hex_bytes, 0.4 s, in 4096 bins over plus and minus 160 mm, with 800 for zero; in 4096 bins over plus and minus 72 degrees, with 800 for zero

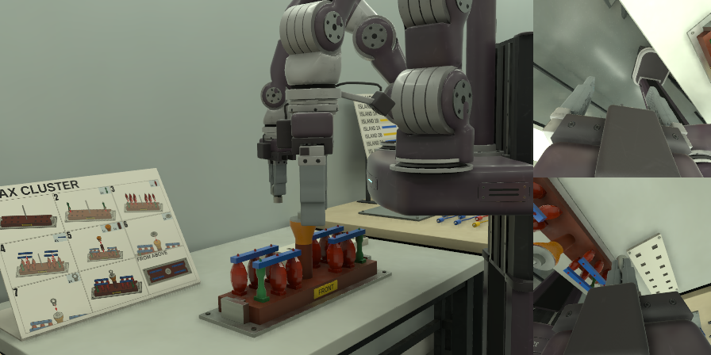R 22 193 1331, 0 100 1, -47 -1 88, 8. L 58 129 713, 0 100 1, 13 -1 99, 94. Base. Camera 1222, 0 12 99, 100 3 0

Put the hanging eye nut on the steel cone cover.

88A57C7727F380663CFFF7FD7FC801800800800000800800800
